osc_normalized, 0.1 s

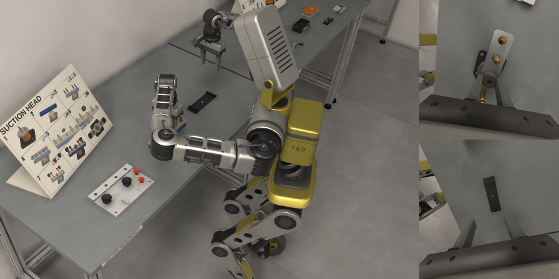R 341 -298 1053, 0 0 -100, 93 -37 0, 60. L 424 5 947, 0 0 -100, 96 -28 0, 28. Base. Camera 3 1228 2118, 15 -71 -69, -97 -25 5

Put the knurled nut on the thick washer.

[0.000, 0.000, 0.000, 0.000, 0.000, 0.000, -0.09, -0.003, 0.000, 0.000, 0.000, 0.001, -0.308, 0.66, 0.000, 0.000, 0.000]
